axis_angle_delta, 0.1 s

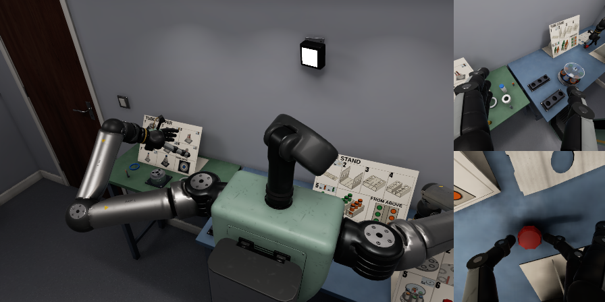R 556 -445 36, 1 0 -100, -25 -97 0, 46, tips 0 -33 145, 23 102 129, 0 31 146, -23 98 133. L 319 500 453, 70 -46 -54, -58 -81 -6, 126, tips 0 76 145, 23 -74 147, 0 -74 147, -23 -74 147. Base. Camera -459 -132 1092, 72 39 -57, 45 -89 -4

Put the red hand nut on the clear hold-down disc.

right position: 0.0 0.0 -0.2; rotation: -0.18 -0.98 -0.05 0.2; gripper: 3.8; thumb: 0.0 0.5 0.0; index: 0.0 0.0 0.1; middle: 0.0 -0.4 0.0; ring: 0.0 0.4 -0.4
left position: -0.1 0.0 0.0
base: 0.0 0.0 0.0
